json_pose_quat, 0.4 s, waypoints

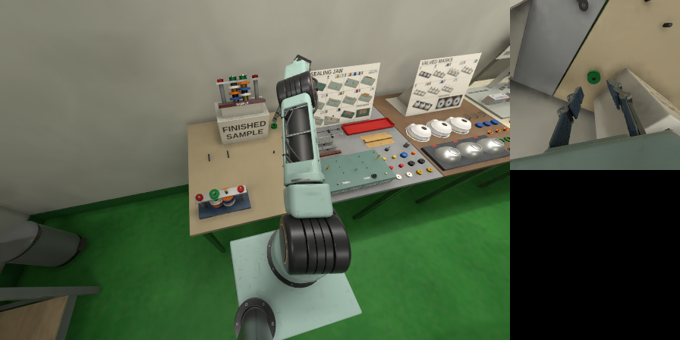R 719 -181 89, 15 20 -97, -77 64 1, 56. Base. Camera -11 119 707, 54 -13 -83, -23 -97 0
{"arm": {"position": [0.719, -0.181, 0.089], "rotation": [0.112, -0.422, 0.898, 0.060], "gripper": 0.056}, "base": [0.000, 0.000, 0.000]}

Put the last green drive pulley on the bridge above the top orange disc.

{"arm": {"position": [0.730, -0.174, 0.036], "rotation": [0.117, -0.420, 0.898, 0.057]}}
